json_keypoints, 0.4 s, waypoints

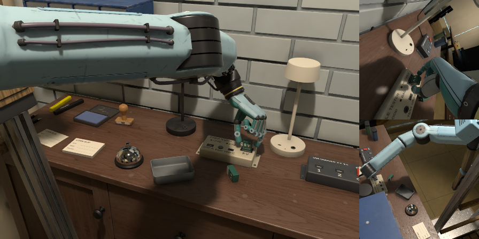R 514 584 859, 1 -30 -96, 100 1 0, 21, tips 15 21 124, 16 71 126, 7 43 71, -10 40 62, -21 39 56. Camera 625 -207 1347, -33 81 -48, 92 38 0
{"arm": {"points": [512.8, 620.0, 974.0, 493.1, 584.3, 859.3, 534.0, 584.6, 859.5], "thumb": [14.9, 21.4, 124.4], "index": [15.7, 71.5, 125.6], "middle": [6.6, 43.2, 70.6], "ring": [-9.6, 40.1, 61.6], "little": [-21.2, 39.0, 56.3]}}

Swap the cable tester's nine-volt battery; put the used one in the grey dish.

{"arm": {"points": [510.4, 612.4, 1002.7, 492.2, 578.0, 887.5, 531.2, 580.1, 887.3], "thumb": [14.9, 23.3, 124.4], "index": [15.3, 70.6, 125.6], "middle": [6.6, 43.2, 74.1], "ring": [-9.6, 40.5, 64.7], "little": [-20.6, 38.6, 58.0]}}
